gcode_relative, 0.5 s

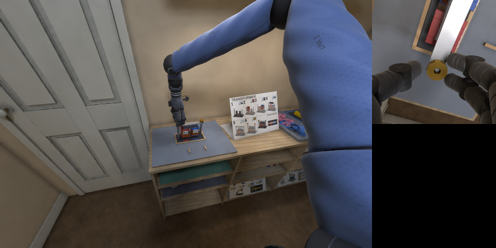R 804 -108 162, 0 0 -100, -96 -29 0, 30, tips 0 -27 177, 15 26 178, -15 25 178. Camera 143 -23 627, 79 -17 -59, -21 -98 0

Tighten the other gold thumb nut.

G91 G1 X-2.0 Y2.9 Z-0.1 A0.0 B0.0 C55.5 S30.6
